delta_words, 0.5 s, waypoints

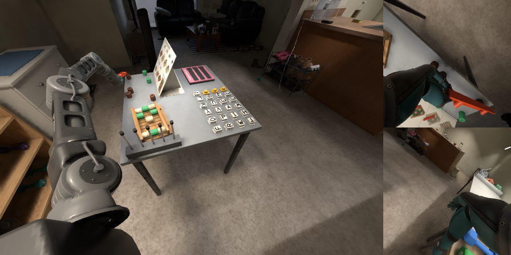R 409 390 -280, 0 100 0, 89 0 45, 96, tips 15 -12 123, 21 106 124, 4 106 125, -13 107 122. L -497 437 837, 0 34 94, -29 -90 32, 0, tips 15 -39 124, 25 -52 125, 6 -53 125, -11 -43 55. Base. Head 63 49. Camera 554, 0 75 66, 100 0 0

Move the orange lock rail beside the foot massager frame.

R down 1 L right 6 up 12 near 107 tipnear 6 cw 17 tipleft 2t505465481i494519490m499517489r500500500 B500500500 E499500
